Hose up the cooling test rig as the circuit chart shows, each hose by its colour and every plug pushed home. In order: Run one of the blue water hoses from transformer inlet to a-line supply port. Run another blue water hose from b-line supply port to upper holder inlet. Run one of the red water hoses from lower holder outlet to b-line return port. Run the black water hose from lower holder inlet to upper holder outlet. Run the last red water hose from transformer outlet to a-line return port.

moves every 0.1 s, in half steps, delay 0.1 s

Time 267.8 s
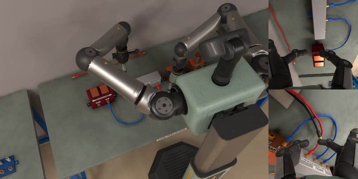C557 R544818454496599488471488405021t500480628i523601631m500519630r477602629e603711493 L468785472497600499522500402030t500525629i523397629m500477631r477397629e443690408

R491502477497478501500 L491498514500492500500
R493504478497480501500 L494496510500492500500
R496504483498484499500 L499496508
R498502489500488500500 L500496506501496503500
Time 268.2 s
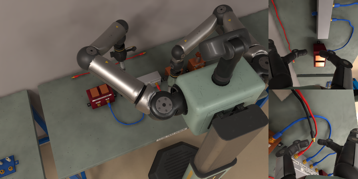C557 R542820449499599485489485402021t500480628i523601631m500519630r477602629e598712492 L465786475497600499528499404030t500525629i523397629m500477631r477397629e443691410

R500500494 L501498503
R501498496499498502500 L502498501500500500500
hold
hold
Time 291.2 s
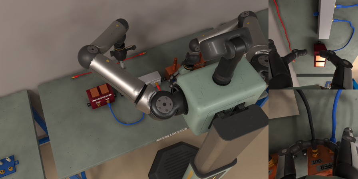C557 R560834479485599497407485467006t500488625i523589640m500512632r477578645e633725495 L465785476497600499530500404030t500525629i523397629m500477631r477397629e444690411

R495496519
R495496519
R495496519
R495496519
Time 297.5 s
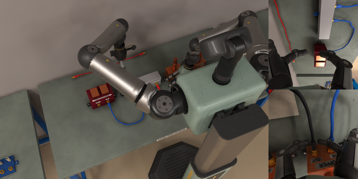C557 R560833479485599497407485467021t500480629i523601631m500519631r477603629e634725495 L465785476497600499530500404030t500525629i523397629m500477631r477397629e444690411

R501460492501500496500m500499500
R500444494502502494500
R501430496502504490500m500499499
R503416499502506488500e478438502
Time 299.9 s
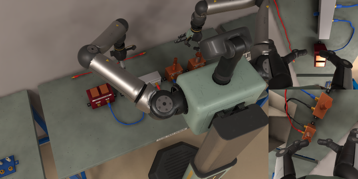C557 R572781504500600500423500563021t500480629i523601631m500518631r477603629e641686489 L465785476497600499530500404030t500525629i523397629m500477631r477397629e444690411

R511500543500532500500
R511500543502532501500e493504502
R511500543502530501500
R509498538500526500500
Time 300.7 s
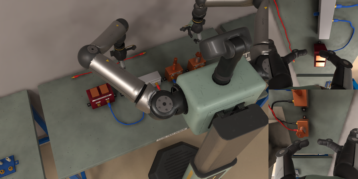C557 R576782522499600500456500590021t500480629i523601631m500518631r477603629e640689490 L465785476497600499530500404030t500525629i523397629m500477631r477397629e444690411

R504498506
R502498501501502498500
hold
R501498498
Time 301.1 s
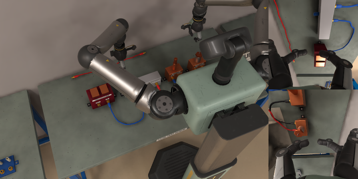C557 R577782524500600500460500592021t500480629i523601631m500518631r477603629e640689491 L465785476497600499530500404030t500525629i523397629m500477631r477397629e444690411

hold
hold
B501506500
B502516500
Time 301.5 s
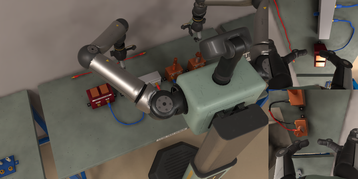C557 R577782524500600500461500592021t500480629i523601631m500518631r477603629e640689491 L465785476497600499530500404030t500525629i523397629m500477631r477397629e444690411

B504528500
B505539501
B506548502
B507554502
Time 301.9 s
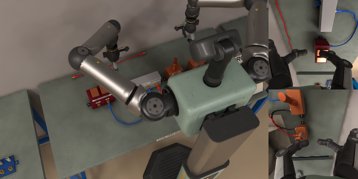C557 R564782521500600500460500592021t500480629i523601631m500518631r477603629e628689488 L452785473496600499530500404030t500525629i523397629m500477631r477397629e433690408

B508558501
B508561501
B508563501
B508561501
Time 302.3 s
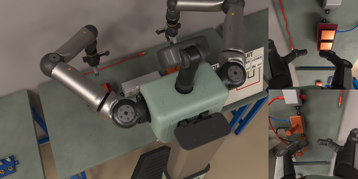C557 R537782515500600500460500592021t500480629i523601631m500518631r477603629e603689482 L425785466497600499530500405030t500525629i523397629m500477631r477397629e408690402

B508555501
B507550502
B506543501
B504532500
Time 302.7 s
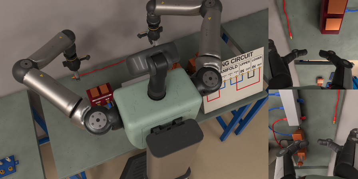C557 R511782509501600500460500591021t500480629i523601631m500518631r477603629e578689477 L400786460497600499531500405030t500525629i523397629m500477631r477397629e383690395

B503522500
B501511501
hold
hold
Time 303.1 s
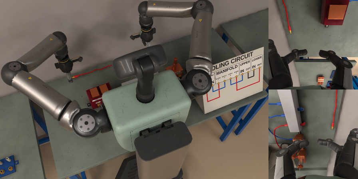C557 R504782507501600500459500591021t500480629i523601631m500518631r477603629e568689474 L392786458497600499531500405030t500525629i523397629m500477631r477397629e373690393

hold
hold
hold
Lt500494505i500505504m500505502r500507506
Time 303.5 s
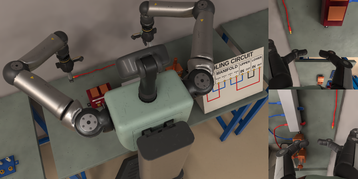C557 R505782507500600500459500591021t500480629i523601631m500518631r477603629e567689474 L393785458497600499531500405030t500525629i523397629m500477631r477397629e373690392

Lt500494507i500512509m500497503r500512509
Lt500488501i500512509m500494503r500512509
Lt500483494i500512509m500494503r500513508
Lt500482493i500513508m500496503r500513508
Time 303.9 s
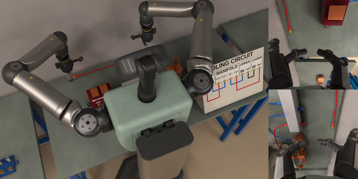C557 R504782507500600500459500591021t500480629i523601631m500518631r477603629e567689474 L393785458497600499531500405025t500517633i523407637m500475633r477408637e372690392

Lt500483492i500513507m500498503r500513507
Lt500485493m500498503r500513506
Lt500485493i500508504m500497503
Lt500486493i500506503m500497503r500505502
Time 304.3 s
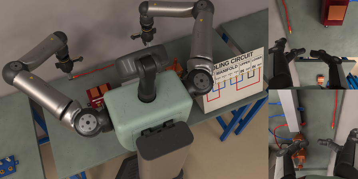C557 R504782507500600500459500591021t500480629i523601631m500518631r477603629e567689474 L393785458497600499531500405010t500499625i523421644m500471637r477423645e372690392

Lt500487493i500505502m500496503
Lt500488492m500496502
Lt500491494i500501500m500496502
Lt500494497m500496502
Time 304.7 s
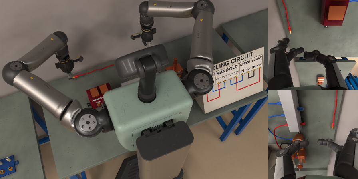C557 R504782507500600500459500591021t500480629i523601631m500518631r477603629e567689474 L393785458497600499531500405000t500485618i523426647m500466640r477426646e372690392

Lm500496502
Lm500496502
Lt500499501m500496502
Lm500496502
Lm500496502
Lm500496502
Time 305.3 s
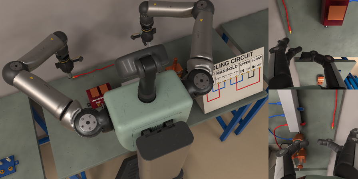C557 R504782507500600500459500591021t500480629i523601631m500518631r477603629e567689474 L393785458497600499531500405004t500480617i523426647m500459644r477426646e372690392

Lm500496501
Rt500507506i500498502m500495502r500489508 Lm500496501
Rt500508505i500490508m500508504r500488509 Lm500496501
Rt500514498i500488509m500511504r500488509 Lm500496501
Rt500516494i500489508m500511504r500487508 Lm500496501
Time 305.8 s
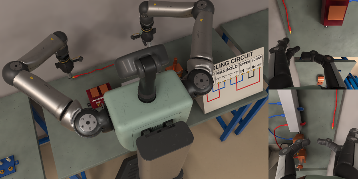C557 R504782507500600500459500591017t500485633i523596635m500520633r477594636e567689474 L393785458497600499531500405009t500480617i523426647m500453646r477426646e372690392

Rt500517492i500492505m500507503r500487507 Lm500496501
Rt500515493i500493504m500504503r500487507 Lm500496501
Rt500514493i500494504m500503503r500489505 Lm500496501
Rt500514493i500493503m500503503 Lm500496501
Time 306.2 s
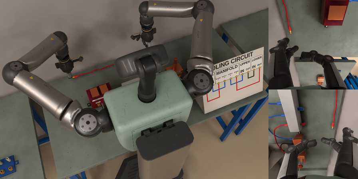C557 R504782507500600500459500591010t500502626i523585642m500529637r477580644e567689474 L393785458497600499531500405014t500480617i523426647m500448647r477426646e372690392

Rt500513492i500495502m500504502 Lt500500499m500496500
Rt500512492i500499500m500504502 Lm500496500
Ri500496501m500504502 Lm500495500
Rt500505497i500495502m500504502 Lt500500499
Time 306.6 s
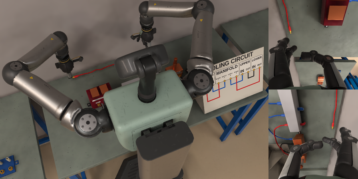C557 R504782507500600500459500591000t500516618i523580644m500534640r477574646e567689474 L393785458497600499531500405019t500480616i523426647m500444648r477426646e372690392

Rt500503499m500504502 Lm500496500
R501504503i500497501m500504502 L501504503m500496500
R501516509m500504502 L502512512t500500499
R498534521t500500501m500504502 L502528522501498498500m500496500
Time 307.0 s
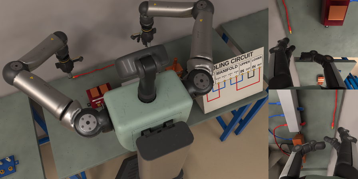C557 R504783508500600500459500591001t500520616i523575646m500538643r477574646e567690474 L393786459497600499531500405024t500480616i523426647m500439648r477426646e373691393

R494552536t500500501m500504502 L503546536501496496500t500500499m500496500
R493568545m500504502 L502558548501496496500
R493574545m500504501 L502564550t500500499m500496500
R493576538502502501500m500504501 L499566547503496499500m500496500
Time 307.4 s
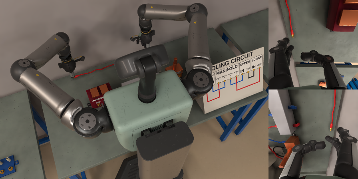C557 R503796516501600499459501591006t500520617i523574646m500543645r477574646e561696477 L393797468499600499533499406029t500480615i523426647m500434648r477426646e376696400

R491576533m500504501e453546509 L496566542t500500499m500496499e531542547
R487574527502502501500 L495566539503496499500m500495499
R483570526502502501500m500504501 L497568540t500500499m500495499
R486572525502504501500m500504501 L498574538502498501500
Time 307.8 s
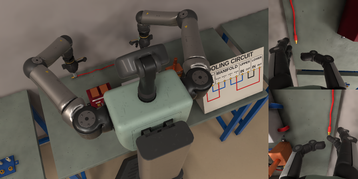C557 R500813524500600500461501592010t500519617i523574646m500548646r477574646e552707479 L392813478500600499536499407034t500481614i523426647m500429647r477426646e382706410

R487572527t500500499m500504501 L498574538502496501500t500500499
R493562523502504501500m500504501 L499562530
R497544512m500504501 L497544518t500500499
R500522504m500504501 L497522507t500500499
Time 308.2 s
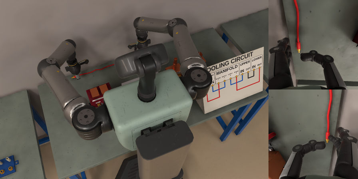C557 R498828530500600500464500593015t500519617i523574646m500553647r477574646e542719479 L392828486500600499537499407038t500481612i523426647m500426647r477426646e391718418

R501506498m500504501 L498506499t500500499
Rm500504500 Lt500500499
Rt500500499m500505500 L501498496t500500499
Rm500505500
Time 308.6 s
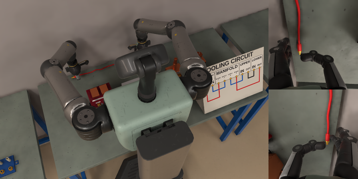C557 R497830530500600500463500593020t500519616i523574646m500558648r477574646e540722478 L391830486500600500537500407038t500481612i523426647m500426647r477426646e393721420

hold
Rm500504500
Rt500501499m500504500
Rm500504500
Rm500504500
Rt500500499m500505499
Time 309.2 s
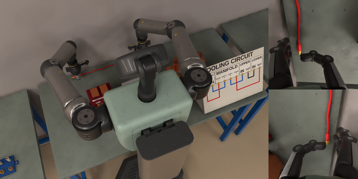C557 R497830530500600500464500593029t500520615i523574646m500567648r477574646e540722478 L391830487500600500537500407038t500481611i523426647m500426647r477426646e393721420

Rm500505499
Rm500505499
Rt500500499m500504499
Rm500503499
Rt500500499
Rt500500499m500501500
hold
